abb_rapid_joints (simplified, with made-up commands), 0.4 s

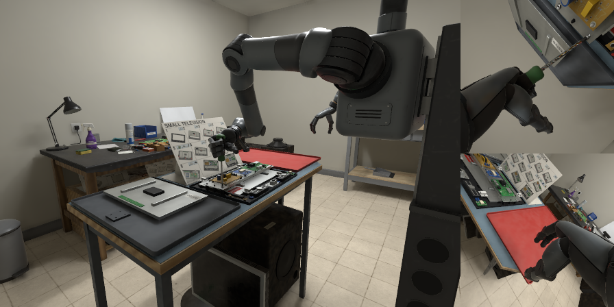R joints -43 98 15 82 -36 48 107, 446 -535 184, 0 0 -100, 86 51 0, 63, tips 16 7 123, 27 86 125, 6 86 125, -16 86 121. L joints 100 25 -124 89 99 -115 79, 475 220 178, -73 66 -19, -68 -70 21, 30, tips 17 6 124, 24 -40 68, 6 -40 66, -13 -38 60. Torso joints 741. Base. Camera -131 809 370, 67 -71 -22, -73 -69 -1
T_ROB_R: MoveAbsJ [-42.7,97.6,14.6,82.3,-35.8,47.5,106.7], v10, fine, tool0;
T_ROB_R: g_MoveTo 62.5;
T_ROB_R: Set_thumb [16.5,7.1,123.4];
T_ROB_R: Set_index [27.1,86.0,124.7];
T_ROB_R: Set_middle [5.6,86.2,124.8];
T_ROB_R: Set_ring [-16.1,86.0,121.2];
T_ROB_L: MoveAbsJ [99.8,25.4,-124.1,88.9,98.7,-115.1,79.5], v10, fine, tool0;
T_ROB_L: g_MoveTo 29.6;
T_ROB_L: Set_thumb [16.5,6.1,123.5];
T_ROB_L: Set_index [24.4,-40.2,68.3];
T_ROB_L: Set_middle [5.6,-39.7,65.7];
T_ROB_L: Set_ring [-13.1,-38.2,60.4];
Set_torso [740.6];
Set_base [0.0,0.0,0.0];

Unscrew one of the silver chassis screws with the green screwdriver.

T_ROB_R: MoveAbsJ [-42.4,97.8,14.2,82.3,-35.6,47.5,106.6], v10, fine, tool0;
T_ROB_R: g_MoveTo 62.0;
T_ROB_R: Set_thumb [16.7,7.7,123.4];
T_ROB_R: Set_index [27.3,85.3,124.7];
T_ROB_R: Set_middle [5.6,86.8,124.6];
T_ROB_R: Set_ring [-16.3,86.0,121.2];
T_ROB_L: MoveAbsJ [101.2,18.7,-129.7,75.3,118.6,-115.5,80.8], v150, fine, tool0;
T_ROB_L: g_MoveTo 30.3;
T_ROB_L: Set_thumb [16.5,6.0,123.5];
T_ROB_L: Set_index [24.4,-40.9,66.2];
T_ROB_L: Set_middle [5.6,-40.9,60.0];
T_ROB_L: Set_ring [-13.1,-40.1,58.8];
Set_base [0.0,0.1,0.0];
